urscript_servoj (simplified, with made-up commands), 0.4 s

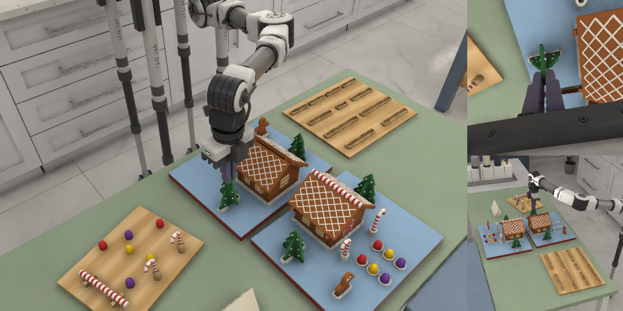R joints 3 100 88 63 82 96 112, 767 -368 119, 1 0 -100, -3 100 0, 5. Torso joints 555. Base. Camera 1254 -779 781, -55 48 -68, 66 75 0
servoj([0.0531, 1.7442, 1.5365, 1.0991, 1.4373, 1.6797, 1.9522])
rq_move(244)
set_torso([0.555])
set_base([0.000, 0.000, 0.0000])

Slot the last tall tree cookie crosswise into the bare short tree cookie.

servoj([0.0457, 1.7320, 1.5435, 1.1167, 1.4444, 1.6651, 1.9441])
rq_move(255)
set_base([0.000, 0.000, -0.0003])
